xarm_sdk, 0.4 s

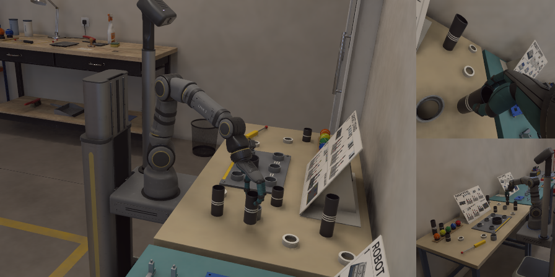R 446 -234 111, 0 0 -100, 77 -64 0, 34, tips 13 17 104, 17 63 105, 3 63 105. Base. Camera 585 -1310 701, -24 90 -36, 96 28 5
arm.set_servo_cartesian([445.5, -234.1, 110.9, -179.9, -0.2, 50.4])
arm.set_gripper_position(353)
arm.move_thumb(13.1, 16.9, 104.2)
arm.move_index(17.4, 62.8, 105.1)
arm.move_middle(3.2, 63.2, 105.2)
base.move(0.0, 0.0, 0.0)

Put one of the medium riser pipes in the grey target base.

arm.set_servo_cartesian([448.4, -197.0, 202.3, -180.1, -0.2, 56.5])
arm.set_gripper_position(195)
arm.move_thumb(13.8, 30.1, 101.4)
arm.move_index(17.4, 54.8, 104.1)
arm.move_middle(3.2, 56.2, 104.2)
base.move(0.3, 0.1, 0.0)
